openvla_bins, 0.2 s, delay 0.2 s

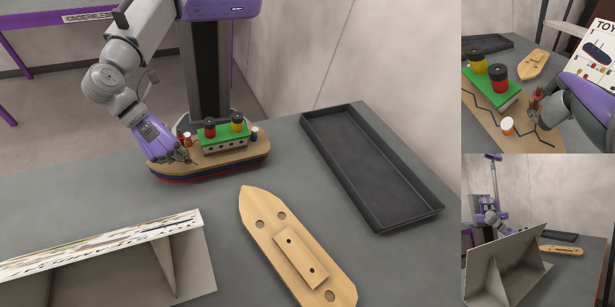R -117 -1 599, 33 38 86, 56 66 -50, 1, tips 15 29 121, 16 59 122, 7 32 72, -8 28 65, -17 31 57. Base. Camera 574, 1 -62 -79

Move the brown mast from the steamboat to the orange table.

108 154 119 127 141 144 0 128 128 128 128 128 128 128 128 128 128 128 128 128 128 128 128 128 128
